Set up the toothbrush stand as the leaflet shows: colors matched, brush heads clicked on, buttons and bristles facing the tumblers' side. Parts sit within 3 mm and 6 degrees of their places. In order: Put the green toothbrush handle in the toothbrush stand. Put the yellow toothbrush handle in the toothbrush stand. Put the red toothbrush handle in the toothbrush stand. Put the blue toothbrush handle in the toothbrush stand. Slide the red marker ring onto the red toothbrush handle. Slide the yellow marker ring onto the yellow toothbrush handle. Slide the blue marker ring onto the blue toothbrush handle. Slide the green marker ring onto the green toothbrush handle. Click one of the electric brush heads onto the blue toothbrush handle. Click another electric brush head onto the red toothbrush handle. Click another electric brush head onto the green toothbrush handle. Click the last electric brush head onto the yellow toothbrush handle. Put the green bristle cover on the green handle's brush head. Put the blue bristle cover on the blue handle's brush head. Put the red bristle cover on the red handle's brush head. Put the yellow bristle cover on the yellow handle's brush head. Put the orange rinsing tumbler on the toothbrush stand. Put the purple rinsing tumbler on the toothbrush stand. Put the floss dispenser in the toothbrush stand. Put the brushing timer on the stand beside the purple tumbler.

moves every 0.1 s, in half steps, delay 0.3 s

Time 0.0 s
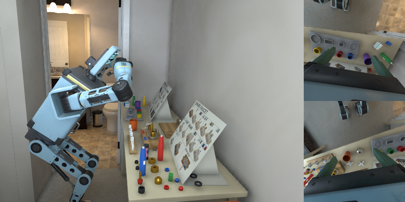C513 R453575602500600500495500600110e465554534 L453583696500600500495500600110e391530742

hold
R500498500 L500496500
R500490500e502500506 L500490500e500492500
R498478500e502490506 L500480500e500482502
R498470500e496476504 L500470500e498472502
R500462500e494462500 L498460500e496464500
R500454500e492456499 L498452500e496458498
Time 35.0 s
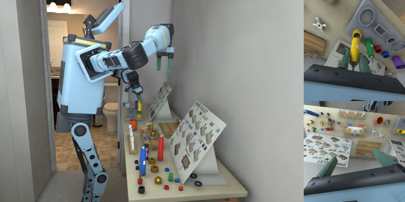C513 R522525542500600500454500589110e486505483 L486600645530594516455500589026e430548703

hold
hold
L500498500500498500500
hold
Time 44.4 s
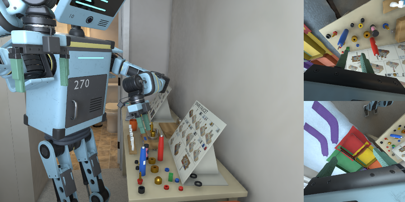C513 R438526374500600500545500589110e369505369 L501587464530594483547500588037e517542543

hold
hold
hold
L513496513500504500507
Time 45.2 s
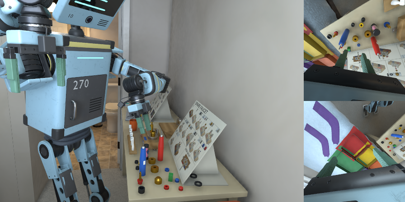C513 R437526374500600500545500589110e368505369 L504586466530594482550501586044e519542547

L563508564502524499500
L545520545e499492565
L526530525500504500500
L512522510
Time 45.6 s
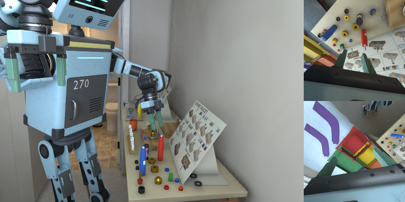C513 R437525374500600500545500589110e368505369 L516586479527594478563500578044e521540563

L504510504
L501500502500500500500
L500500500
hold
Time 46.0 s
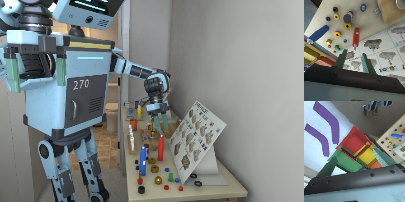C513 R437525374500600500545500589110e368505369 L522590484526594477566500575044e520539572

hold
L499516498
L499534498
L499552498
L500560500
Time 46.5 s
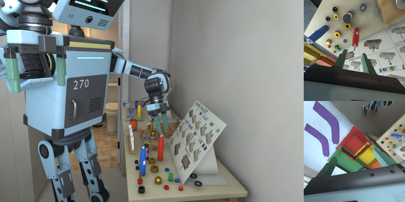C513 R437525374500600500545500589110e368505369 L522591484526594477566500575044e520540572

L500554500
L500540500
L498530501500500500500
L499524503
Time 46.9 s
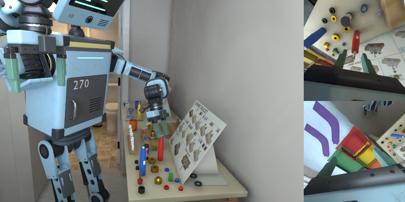C513 R437525374500600500545500589110e368505369 L521600483526594477566500575044e519544572

L500514500
hold
L500500500
L500500500500500500460
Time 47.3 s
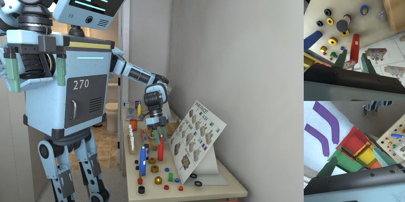C513 R437525374500600500545500589110e368505369 L521608484526594478566500575044e518548572

L500500500500500500460
L500500500500500500462
hold
hold
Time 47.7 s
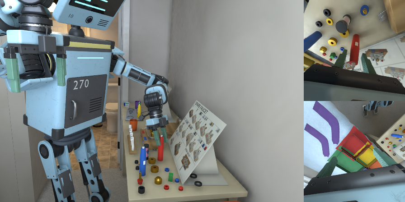C513 R437525374500600500545500589110e368505369 L521608484526594478566500575037e517548572

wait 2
Le494512501
Le490524503
L499498498e487526502
L500478500e496510500
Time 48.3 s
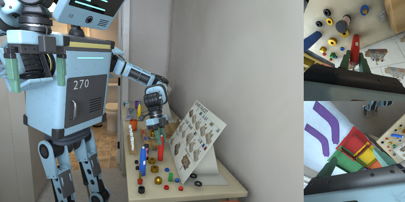C513 R437525374500600500545500589110e368505369 L521608483526594478566500575025e517548572

L500450500500498500500e504486500
L498424501500494500500e513470496
L500402500500492500500
L500394504501490502500e521446489
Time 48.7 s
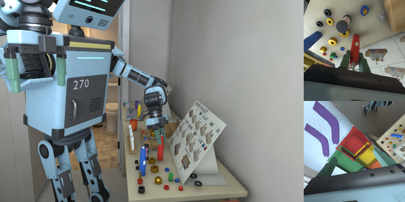C513 R437525374500600500545500589110e368505369 L522605484526594478566500575025e516551572

L504390507500490500500e522438491
L513398525500490500500e517444512
L520412548500490500500e507454537
L529438575500488500500e496464564
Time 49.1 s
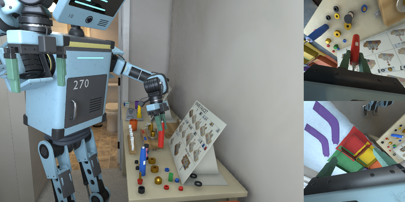C513 R437526374500600500545500589110e368505369 L521587484527594479562500579025e519544571

L533464593500486500500e485474586
L536488603501488502500e474482600
L537496605500490500500
L537500606502490499500
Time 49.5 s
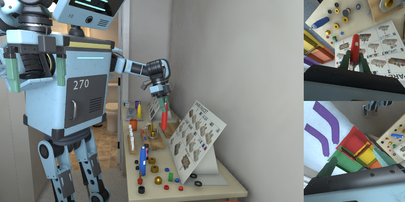C513 R437525374500600500545500589110e368505369 L526568496529594481554500584025e520533584

L537500606502490499500
L537500605500490500500
L534500604500490500500
L529498604502488499500
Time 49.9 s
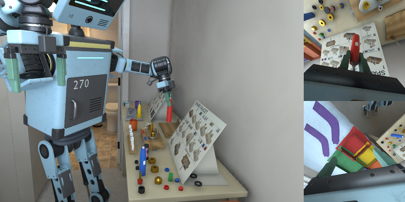C513 R437525374500600500545500589110e368505369 L534567519530594484547500588025e511529606

L523498605502488499500
L517500606500490500500
L512500608500490500500
L504498612500490500500
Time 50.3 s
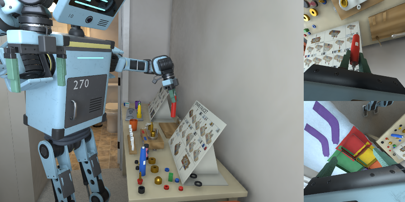C513 R437525374500600500545500589110e368505369 L541567541532594487540499592025e498523623

L497498611500490500500
L487500609500490500500
L478500607501488502500
L470500606501488502500e407456529
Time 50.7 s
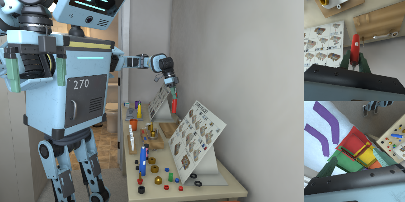C513 R437525374500600500545500589110e368505369 L543567565532594489533500594025e480513636

L467500604500488500500e406460522
L459498601500488500500e402462515
L452498600502488499500
L445500597502490499500
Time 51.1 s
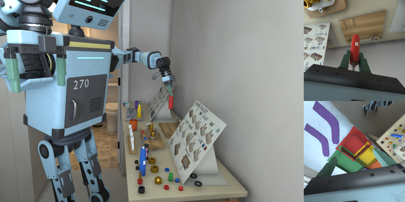C513 R437526374500600500545500589110e368505369 L539567588533594492525500597025e460504643

L442496594500490500500
L441498592501490502500e410482494
L441500592501490502500e414492489
L442500594500490500500e420494487
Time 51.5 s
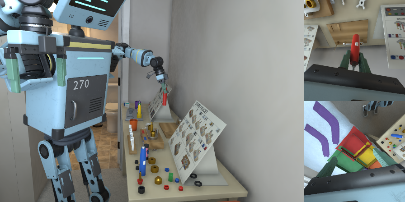C513 R437525374500600500545500589110e368506369 L530567607534594494518499598025e444497644

L440502595500490500500e425496484
L439498593500490500500e429502484
L439498589501490502500
L459498561
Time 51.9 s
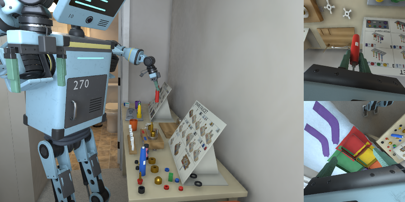C513 R437525374500600500545500589110e368505369 L516567629534594497510500600025e421495641

L481498530
L493500513500498500500
L493500513
L493500513500498500500
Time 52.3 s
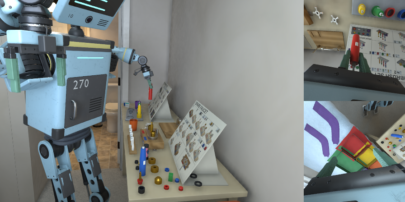C513 R437525374500600500545500589110e368505369 L505567645534594499505500600025e412495638

L493498513
L492498511
L492500511500498500500
L493500513
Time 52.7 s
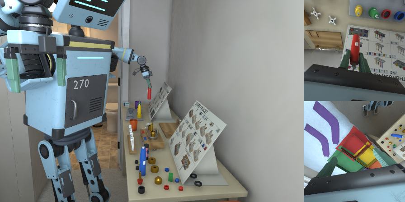C513 R437525374500600500545500589110e368505369 L504567648534594499503500600025e411496638

L493500513
L491500513
L491500504498502501500e504474494
L491502496494504501500e529418481
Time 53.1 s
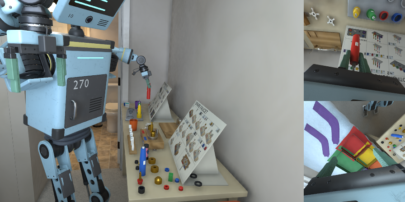C513 R437525374500600500545500589110e368505369 L502567650534594499502500600025e410496637

L493502499e556378470
L494498519502496499500e577372462
L488494535506492499500e581390460
L479496546504492500500e566426467
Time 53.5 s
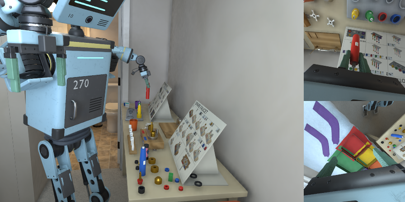C513 R437525374500600500545500589110e369506369 L500567651533594496504503600025e415481634

L471498550502494499500e536466482
L470498546500494500500e508492494
L462502555500492500500e481516507
L453512572500488500500e465538520
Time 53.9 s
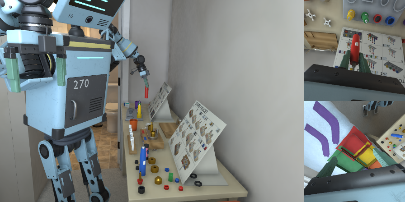C513 R437526374500600500545500589110e368505369 L497567659534594501499500600025e428465627

L450532579500486500500e470550529
L455560567500488500500e486556534
L470584544500490500500e502558535
L486600521503490501500
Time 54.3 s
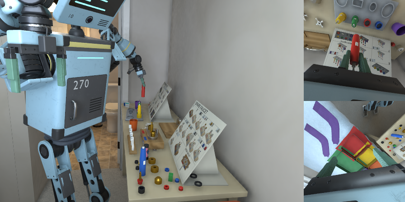C513 R437526374500600500545500589110e368505369 L490568670534594502494500600025e424469629

L495594507503490501500
L500572500e504550522
L499544498e500536513
L499518498e503514505
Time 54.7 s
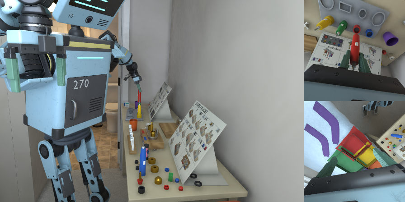C513 R437526374500600500545500589110e368505369 L483587681534594506485500599025e425484638

hold
hold
hold
hold
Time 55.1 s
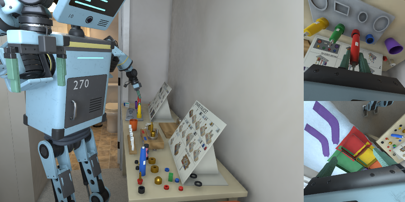C513 R437526374500600500545500589110e368506369 L482595681534594506483499599025e425489640

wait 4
L501502497
L501506497500498500500
L502508495
L503510496
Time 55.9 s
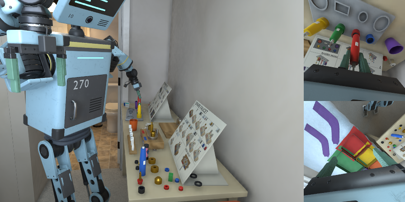C513 R437525374500600500545500589110e368505369 L483595680534594506483499599025e425489640

L502512499
L500510500
L500510500
L500512500
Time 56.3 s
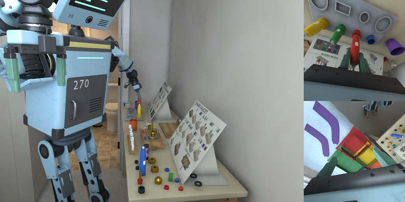C513 R437525374500600500545500589110e368505369 L483597680533594507482499598025e426489640

L500512500
L500510500
L500510500
L500512500
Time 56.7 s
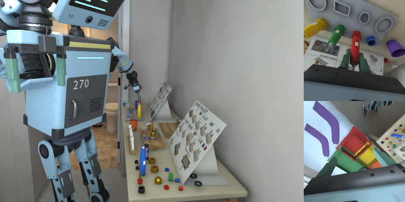C513 R437525374500600500545500589110e368505369 L483600680533594507482499598025e426491641

L500512500
L500510500
L500510500
L500510500
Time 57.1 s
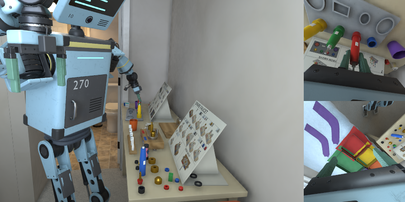C513 R437525374500600500545500589110e368505369 L483603680533594507482499598025e427493642

L500506500
hold
hold
L500502500500498500514
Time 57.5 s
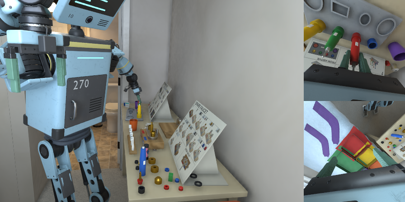C513 R437525374500600500545500589110e368505369 L483604680533594507482499598025e427495642

L500502500498498501512
hold
hold
hold
hold
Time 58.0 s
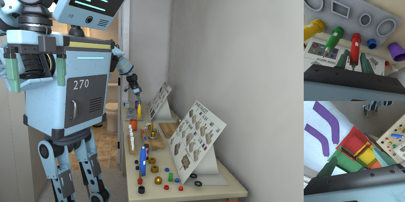C513 R437525374500600500545500589110e368505369 L483605680533594506481500598037e427495642

L500474500
L500448500
L497424499e487444479
L499416498
L501442497e474474484
L500480500e466510495
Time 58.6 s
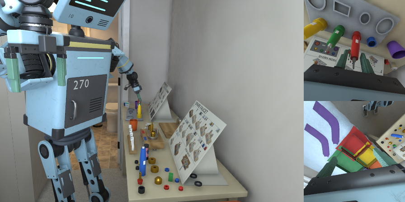C513 R437525374500600500545500589110e368505369 L483599680533594506481500598037e426491641

L501500502e465528502
Le463532503
Le462536501
Le464540500
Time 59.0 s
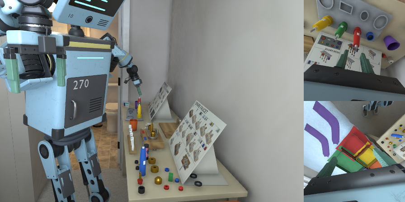C513 R437526374500600500545500589110e368505369 L483587680533594506481500598037e420487638

Le464542500
Le464546500
L500500500500500500507e466548499
L508494485e482522496
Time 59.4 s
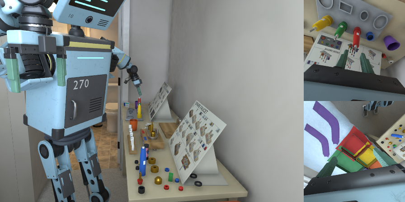C513 R437526374500600500545500589110e368505369 L483587680533594506482500598037e412495638

L523486462501496502500e503486496
L539486436499492503500e524458499
L550492417499490503500e542446504
L555500408500488504500e556446505
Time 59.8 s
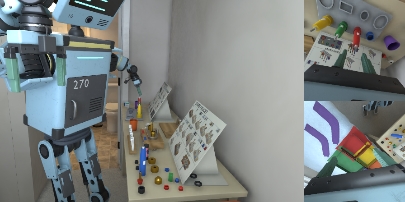C513 R437525374500600500545500589110e368505369 L484587679533594506481500598044e407501638

L556502407498488505500
L556502407497488504500
L556500407497486504500
L556500405497486504500e563496509
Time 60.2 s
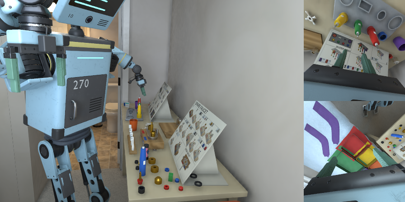C513 R437525374500600500545500589110e368505369 L493585662530595509474499597044e415490638

L556502405497488504500e560512513
L556502405497488504500e565520514
L556500407497486504500e572528513
L553500404497486504500e579528510
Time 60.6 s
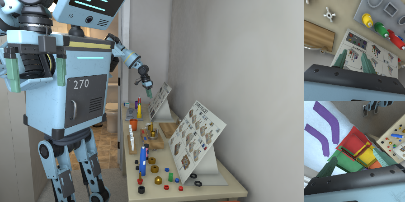C513 R437526374500600500545500589110e369506369 L507585640526596510464499593044e433486640

L549500402497488504500e583530505
L544500400497488504500
L539500398497488504500
L533500396497488504500
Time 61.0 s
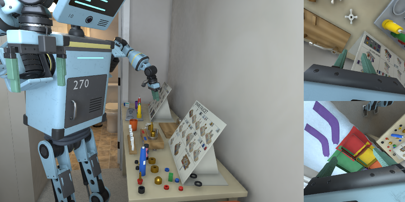C513 R437526374500600500545500589110e368505369 L517585622522597511457500590044e445491642

L528500394497488504500
L522500393497488504500
L517500391497488504500
L510500390497486504500
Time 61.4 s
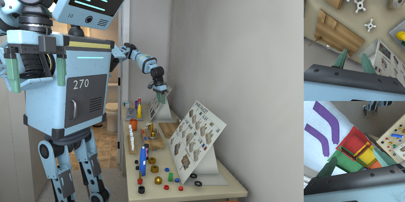C513 R437526374500600500545500589110e368505369 L525585600519598511449500586044e463500641

L501500390497486504500
L494500389497486504500
L489500389496486504500e579562434
L486500391496486504500e575552427
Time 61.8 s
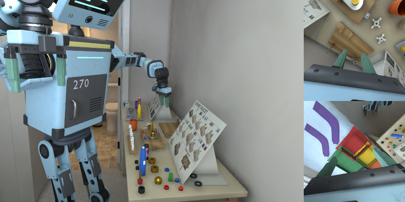C513 R437525374500600500545500589110e368505369 L529585573514598511440500580044e487520632

L480500394497488504500e568548421
L476500394496488502500e562546413
L473500393496488502500
L471502394497488504500
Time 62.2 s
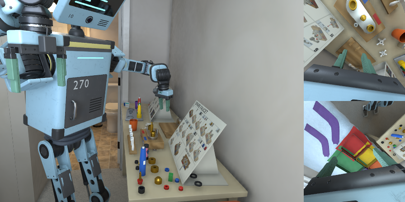C513 R437526374500600500545500589110e368505369 L526585550510599510432500573044e503532617

L475498392496488504500
L473500393495488503500
L472502391496488502500e533508396
L473502393496488502500e530496395
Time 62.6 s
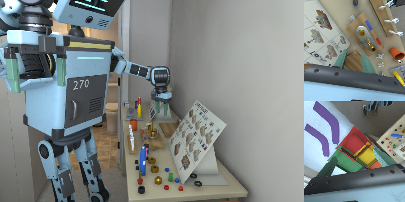C513 R437525374500600500545500589110e368506369 L521585530508599509426500567044e511539601

L473500393496488502500e520502396
L471502394496488504500e511514396
L472498391495488503500e502510396
L471502392495488503500
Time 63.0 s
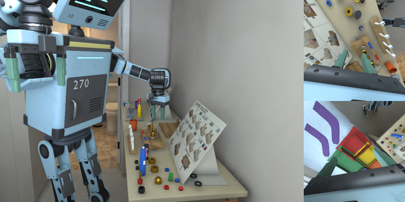C513 R437525374500600500545500589110e368505369 L514585503505600507419500559044e519543573

L471498392494488501500
L471500394496488502500
L472500395496488502500
L474502399494488501500
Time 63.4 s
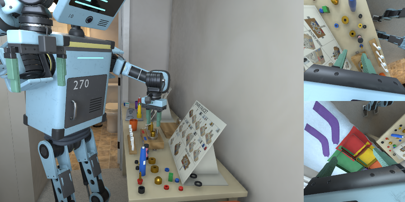C513 R437525374500600500545500589110e368505369 L508585480502600504414499551044e518545550

L476504407494488501500e472492422
L483514430496492500500
L490528458
L496528482
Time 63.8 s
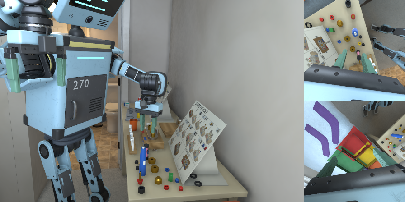C513 R437525374500600500545500589110e368505369 L502586458500600501410499543044e512545530

L500512496
hold
hold
L500500500
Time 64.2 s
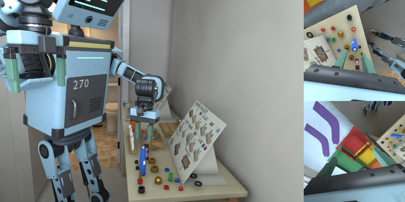C513 R437526374500600500545500589110e368505369 L500590450500600500409500541044e509546525

hold
hold
L499516503
L498534505
L498552505
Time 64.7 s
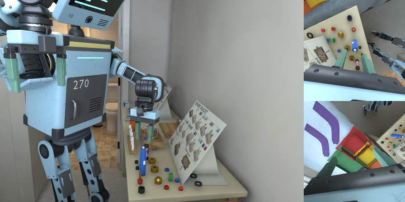C513 R437525374500600500545500589110e368505369 L500590450500600500409500541044e510546526

L501560502
L500556500
L502542499
L502532499
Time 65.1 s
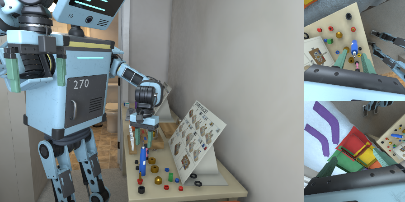C513 R437525374500600500545500589110e368505369 L500600451500600500409500541044e508551527

L500524500
L498514501
Le503496501
hold
